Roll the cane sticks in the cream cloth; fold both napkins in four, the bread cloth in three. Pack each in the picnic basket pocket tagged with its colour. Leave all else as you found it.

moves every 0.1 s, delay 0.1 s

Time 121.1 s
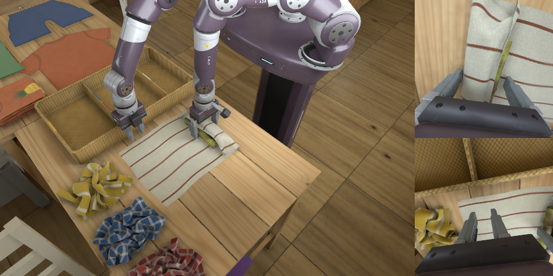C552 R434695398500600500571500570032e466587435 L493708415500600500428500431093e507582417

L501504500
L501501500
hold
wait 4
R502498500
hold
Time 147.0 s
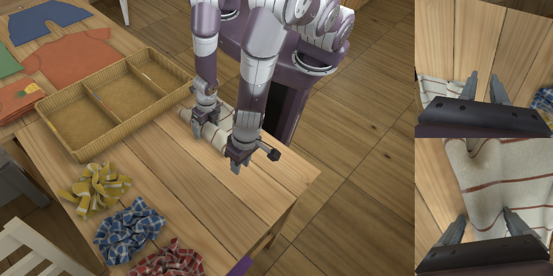C552 R495710416500600500573500569084e497583424 L521685360499600500429499430030e528559367

R500499501500500500494
hold
L500500501
hold
R500499501500500501493
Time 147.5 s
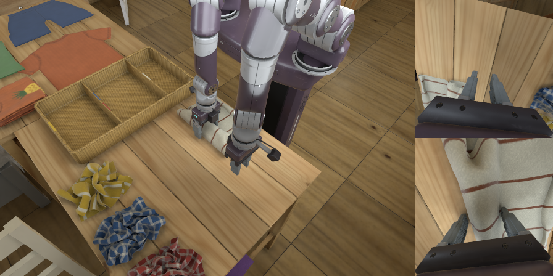C552 R495710416500600500573500569074e497584425 L521685360499600500429499430030e528559367

hold
hold
hold
R500500501499500500493
hold
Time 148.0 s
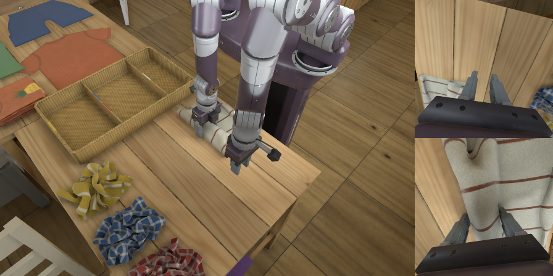C552 R495710416499600500573500569060e497583424 L521685360499600500429499430030e528559367

hold
hold
R500499501500500500492
hold
hold
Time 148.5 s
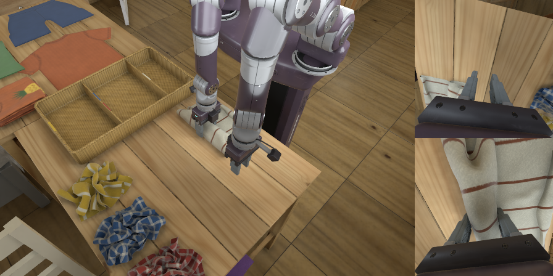C552 R495710416500600500573500569056e497583425 L521685360499600500429499430030e528559367

hold
R501500501500500500492
hold
hold
hold
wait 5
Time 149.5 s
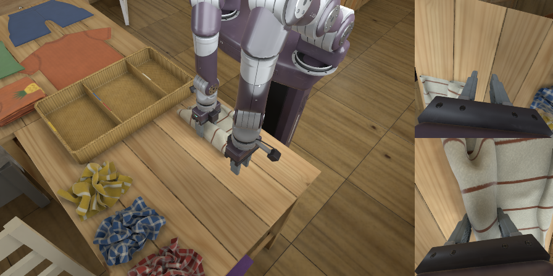C552 R495710416500600500573500569056e497583425 L521685360499600500429499430030e528559367

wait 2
R500500501e498500494
Re497499489
Re497499485
Re496499479
Re496500480
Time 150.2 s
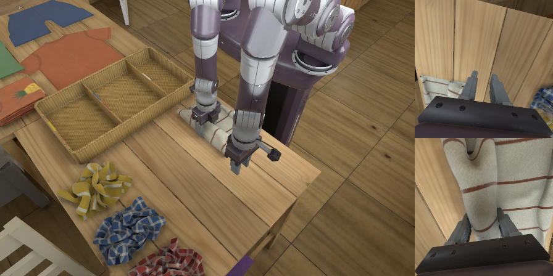C552 R495710416500600500573500569056e496583421 L521685360499600500429499430030e528559367

Re496500483
Re497501484
Re497501485
R500499501
R500498500e498499494
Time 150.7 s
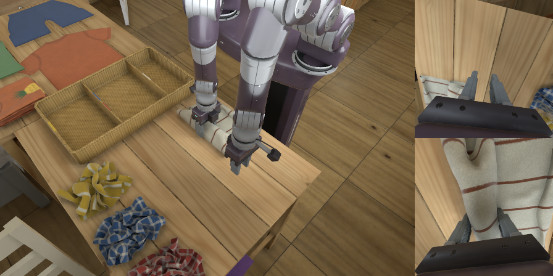C552 R495710416500600500573500569056e495583412 L521685360499600500428499430030e528559367

R499496500
R498492499
R497488498
R496486496
R495484496
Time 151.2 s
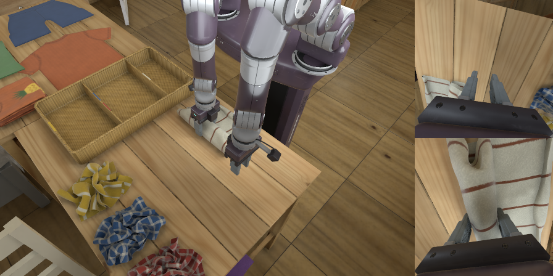C552 R494707415500600500573500569056e494580411 L521685360499600500429499430030e528559367

R493482494
R491482492
R489482490
R487481488
R487481487e491485502
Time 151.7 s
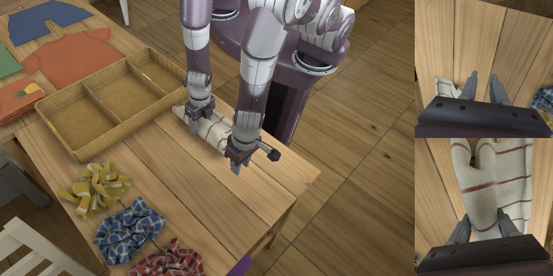C552 R489698410500600500573500569056e491572415 L521685360499600500429500430030e528559367

R487482487e491486501
R486483489e491487503
R485482489
R486481488
R486481487
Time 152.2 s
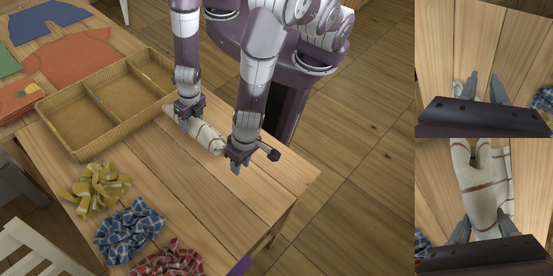C552 R482688403500600500573500569056e487564417 L521685360499600500429500430030e528559367

R486482487
R485483487
R485485487
R485487487
R485490486
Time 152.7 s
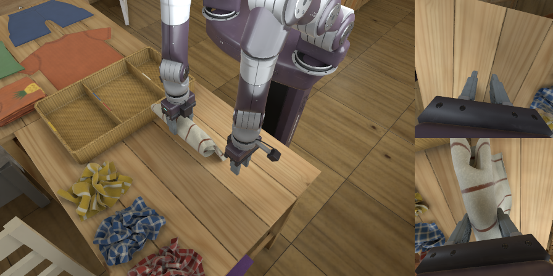C552 R474680395500600500573500569056e484559421 L521685360499600500429499430030e528559367

R485492486
R485493486
R485494487
R487494488
R489495490
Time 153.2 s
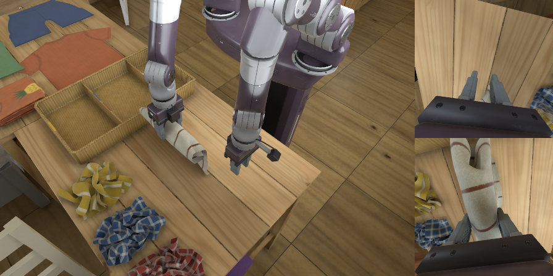C552 R466677387500600500573500569056e481560421 L521685360499600500429499430030e528559367

R491496493
R494496496
hold
R500498500
hold
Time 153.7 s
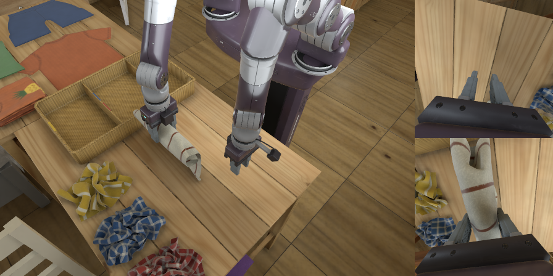C552 R463676384500600500573500569056e479561421 L521685360499600500429500430030e528559367

hold
hold
hold
hold
hold
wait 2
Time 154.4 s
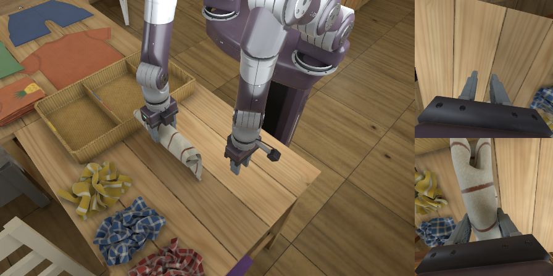C552 R463676384500600500573500569056e479562421 L521685360499600500429500430030e528559367

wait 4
R502499503
R504501505
R506503507
R509506509
R512509512
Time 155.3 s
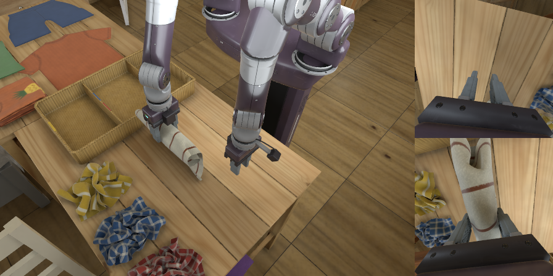C552 R464677386499600500573500569056e480561421 L521685360499600500429500430030e528559367

R514511514
R515512515
R515513515
R515515514
R515515515
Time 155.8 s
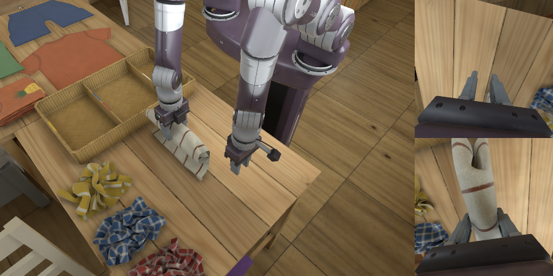C552 R471684392500600501573500569055e482563419 L521685360499600500429500430030e528559367

R515515515500500500504
R515515514
R515515515
R515515515
R515515515
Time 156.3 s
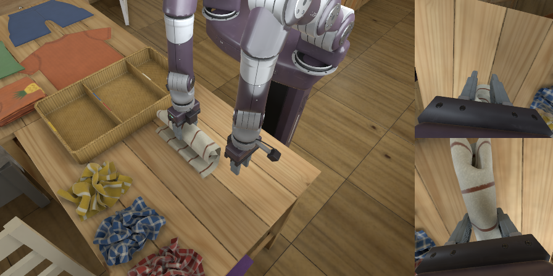C552 R479693400499600500573500569055e485568416 L521685360499600500429500430030e528559367

R515515515500500499500
R514515515499500500500
R514515515
R515514516
R515513515
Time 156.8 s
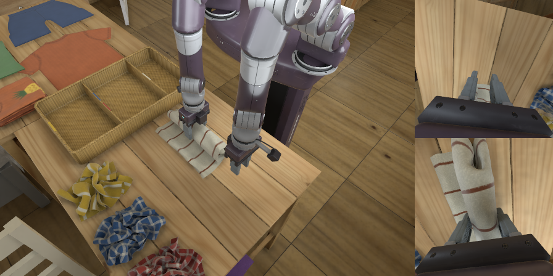C552 R486702407500600500573500569055e488575413 L521685360499600500429500430030e528559367

R514510514
R513509514
R512506513
R512504512e508507493
R511503511
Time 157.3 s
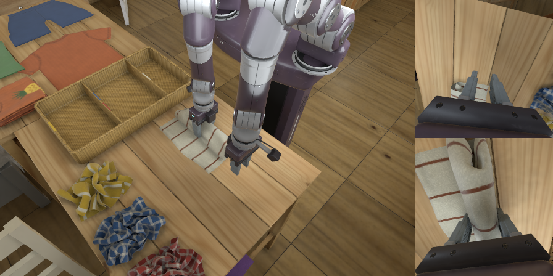C552 R493708414500600500573500569055e493581410 L521685360499600500429500430030e528559367

R509503510
R507502508
R506501507
R504501505
R502501504
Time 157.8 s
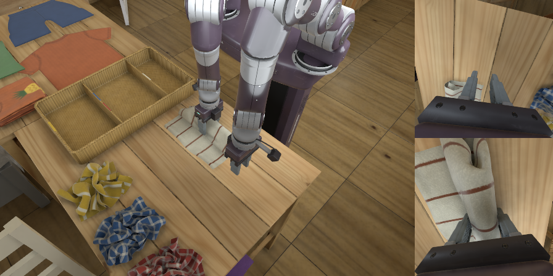C552 R498709418500600500573500569055e496583408 L521685360499600500429499430030e528559367

hold
hold
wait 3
R501501501500500500514
hold
R500501501500500501509
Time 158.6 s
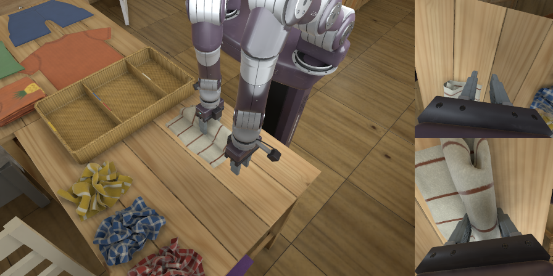C552 R498709419500600500573500569055e497584408 L521685360499600500429499430030e528559367

hold
R500499501500500500507
R500497501
R500494501
R500489501
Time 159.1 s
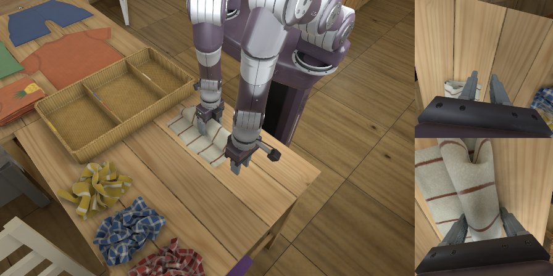C552 R498709419500600500573500568071e497584408 L521685360499600500429499430030e528559367

R500484501
R500479501
R499477501 L500500503
R495479500 L497501505
R490483500500500500490 L494503508
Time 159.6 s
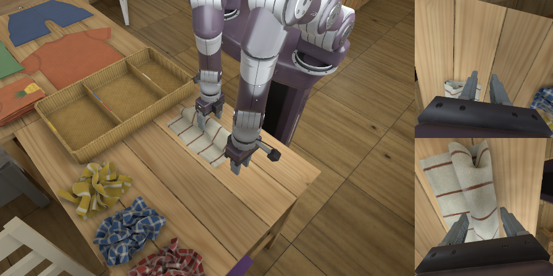C552 R498701419500600500573500569071e497574410 L521685360499600500429500430030e528559367

R483488500 L489506513
R476494500500500500482 L484508517
R470499500 L480510522
R467502500500499500490 L478511525
R466502501 L476512525
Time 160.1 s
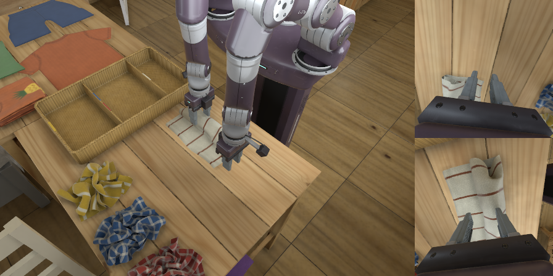C552 R488696418500600500573500569052e487569415 L514690367500600500429500430030e521563373

R466502500500500501491 L476512524500500500496
R467503499500500501500 L477512524
R469504499500499500493 L477511522
R474506500 L480511518
R481508500 L485512514
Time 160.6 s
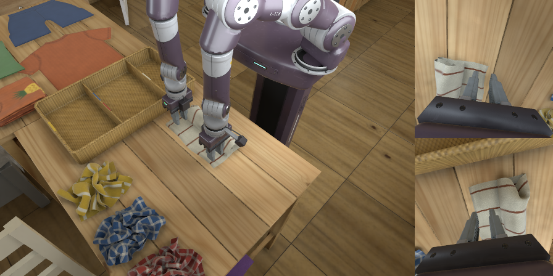C552 R469697418501600500572499570026e471570421 L501697380500600499429500430026e509570384

R488512500 L491513509
R494514499 L495513504
R498514499 L498512501
R500512500 L500511500
R501508501 L501507500
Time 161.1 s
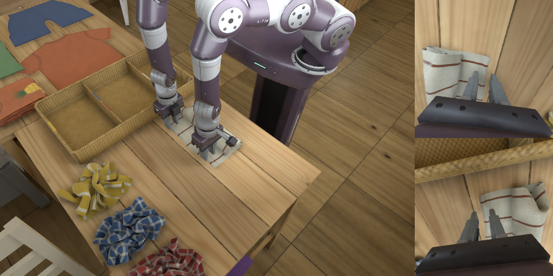C552 R463704417500600500572500570026e466577421 L497704384500600500429500430026e505577387

R501505501 L501504501
hold
hold
L500499500
hold
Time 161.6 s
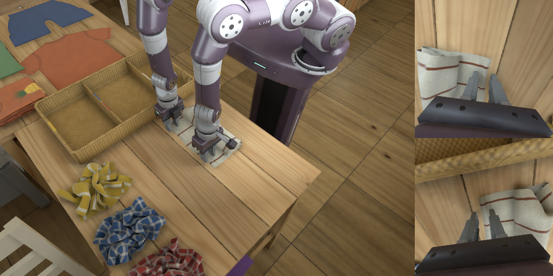C552 R463707417500600500572500570026e465580420 L497707384500600500429500430026e505580388

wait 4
L502499500
hold
hold
hold
R501502501 L501503501
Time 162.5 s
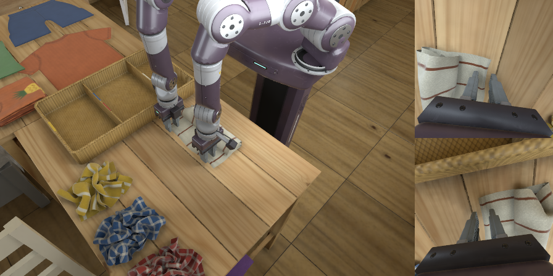C552 R463707417500600500572500570026e465580420 L497707384500600500429500430026e505580387

R502504501 L501506501
R503506501 L501508501
R503506501 L501508501
R502506501 L501507501
R501505501 L500504501
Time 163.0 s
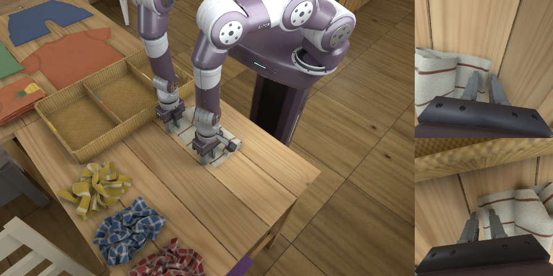C552 R464710418500600500572500570026e465583419 L497711384500600500429500430026e505583387

R501503500 L501503501
R501501500
L501503500
R500502501
hold
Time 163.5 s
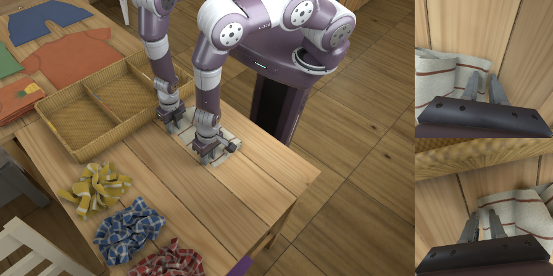C552 R464711418500600500572500570026e465584419 L497711384500600500429500430026e505584387

hold
R501502501 L501503501
R501502501500500501493 L502502501500500500493
R502502502
R502502502499500500495 L502502501499500500495
